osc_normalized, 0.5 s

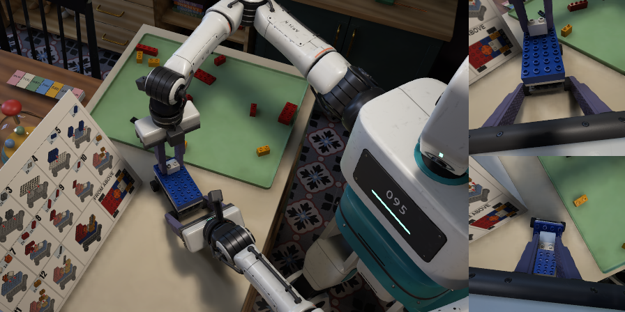R 371 -416 105, 0 0 -100, -100 2 0, 31. L 372 -330 20, -1 -77 -64, -100 1 0, 89. Base. Camera 658 230 1110, -34 -48 -81, -85 52 5

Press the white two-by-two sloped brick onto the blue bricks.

[-0.005, -0.004, -0.032, 0.000, 0.000, 0.000, 1.00, 0.000, 0.000, 0.000, 0.000, 0.000, 0.000, -0.25, 0.000, 0.000, 0.000]
